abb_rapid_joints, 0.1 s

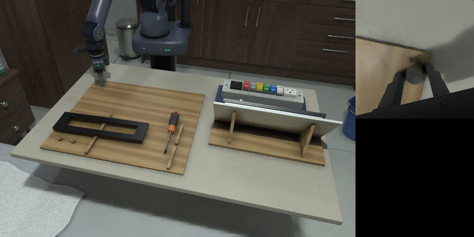R joints 21 47 92 0 41 46, 476 -158 22, 0 -1 -100, -92 -40 0, 40. Torso joints 492. Base. Camera 1504 320 715, -76 -10 -64, -14 99 0
MoveAbsJ [20.8,46.8,92.1,-0.4,40.9,45.8], vmax, fine, tool0;
g_MoveTo 40.4;
Set_torso [492.1];
Set_base [0.0,0.0,0.0];

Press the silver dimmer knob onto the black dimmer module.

MoveAbsJ [20.8,46.7,92.2,-0.1,40.7,45.5], vmax, fine, tool0;
Set_base [0.2,0.0,0.0];
